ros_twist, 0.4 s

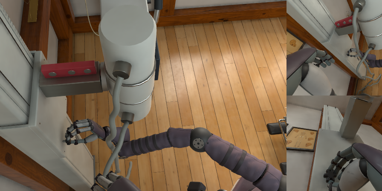R 824 164 1040, 43 89 14, 27 -28 92, 17, tips 10 26 139, 23 60 141, 4 57 141, -12 52 136, -27 54 120. L 440 215 1462, 0 0 -100, -100 0 0, 114, tips 15 24 137, 21 -109 141, 4 -109 140, -13 -110 136, -28 -111 118. Camera 377 258 2114, 28 -36 -89, -78 -63 1

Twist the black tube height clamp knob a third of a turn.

right_twist: {linear: {x: 0.001, y: 0.000, z: -0.001}, angular: {x: 0.01, y: 0.01, z: 0.00}}
right_gripper: {position: 0.022}
right_thumb: {thumb_x: -0.029, thumb_y: -0.079, thumb_z: 0.022}
right_index: {index_x: 0.007, index_y: 0.046, index_z: 0.018}
right_middle: {middle_x: -0.003, middle_y: 0.036, middle_z: 0.009}
right_ring: {ring_x: 0.000, ring_y: 0.009, ring_z: 0.000}
right_little: {little_x: 0.000, little_y: 0.009, little_z: 0.000}
left_twist: {linear: {x: 0.001, y: 0.000, z: 0.000}, angular: {x: 0.00, y: 0.00, z: 0.00}}
left_gripper: {position: 0.114}
left_thumb: {thumb_x: 0.000, thumb_y: 0.000, thumb_z: 0.000}
left_index: {index_x: 0.000, index_y: 0.000, index_z: 0.000}
left_middle: {middle_x: 0.000, middle_y: 0.000, middle_z: 0.000}
left_ring: {ring_x: 0.000, ring_y: 0.000, ring_z: 0.000}
left_little: {little_x: 0.000, little_y: 0.000, little_z: 0.000}
